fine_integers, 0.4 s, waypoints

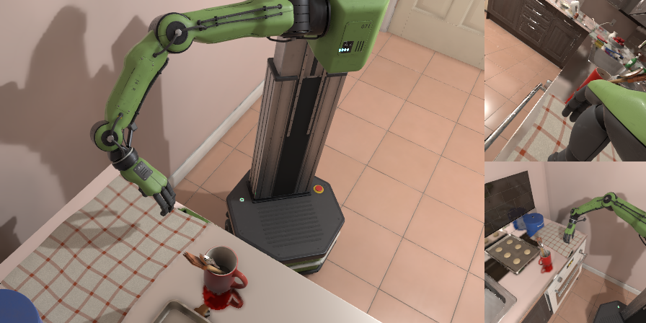R 377 -577 972, 2 7 -100, 68 73 6, 60, tips 15 9 125, 21 84 125, 4 84 125, -12 85 122. Camera 1118 -610 2000, -61 21 -76, 22 97 9
37708,-57654,97236,-11499,-29108,-1149,5974,1498,937,12474,2110,8410,12537,417,8412,12548,-1223,8514,12193

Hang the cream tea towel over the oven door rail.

35781,-58430,95851,-11769,-28155,-597,5954,1495,967,12474,2108,8356,12555,417,8419,12552,-1300,8530,12190
